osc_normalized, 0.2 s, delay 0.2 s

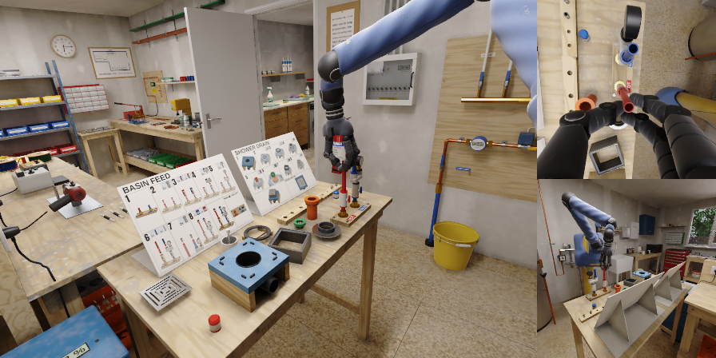R 260 -850 226, -16 4 -99, -64 76 14, 0, tips 0 -13 175, 15 13 178, -15 1 174. Base. Camera 639 89 560, -10 -93 -35, -99 14 -7

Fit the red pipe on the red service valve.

[0.001, -0.002, -0.027, 0.000, 0.000, 0.000, 1.00, 0.000, 0.000, 0.000, 0.000, 0.000, 0.000, 0.000, 0.000, 0.000, 0.000, 0.000, 0.000]
